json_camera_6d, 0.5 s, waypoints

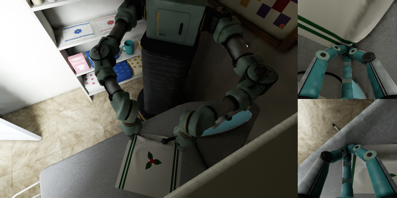R -76 162 690, 0 53 85, 75 57 -35, 0, tips 0 -4 148, 7 5 148, -8 5 148. L 146 203 666, 0 53 85, -74 -57 36, 0, tips 0 6 149, 10 -6 148, -5 -4 149. Camera 1569, 0 -53 -85
{"right": {"position": [-0.076, 0.162, 0.690], "rotation": [0.667, -0.632, 0.396, 0.745, 0.567, -0.350], "gripper": 0.000, "thumb": [0.000, -0.004, 0.148], "index": [0.007, 0.005, 0.148], "middle": [-0.008, 0.005, 0.148]}, "left": {"position": [0.146, 0.203, 0.666], "rotation": [-0.670, 0.631, -0.392, -0.742, -0.567, 0.357], "gripper": 0.000, "thumb": [0.000, 0.006, 0.149], "index": [0.010, -0.006, 0.148], "middle": [-0.005, -0.004, 0.149]}}

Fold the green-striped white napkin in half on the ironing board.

{"right": {"position": [-0.066, 0.116, 0.672], "rotation": [0.661, -0.636, 0.398, 0.751, 0.562, -0.347], "gripper": 0.022, "thumb": [0.000, 0.017, 0.136], "index": [-0.017, -0.010, 0.130], "middle": [0.017, -0.009, 0.130]}, "left": {"position": [0.156, 0.156, 0.647], "rotation": [-0.664, 0.636, -0.393, -0.748, -0.562, 0.354], "gripper": 0.021, "thumb": [0.000, -0.014, 0.136], "index": [-0.015, 0.009, 0.130], "middle": [0.020, 0.011, 0.130]}}
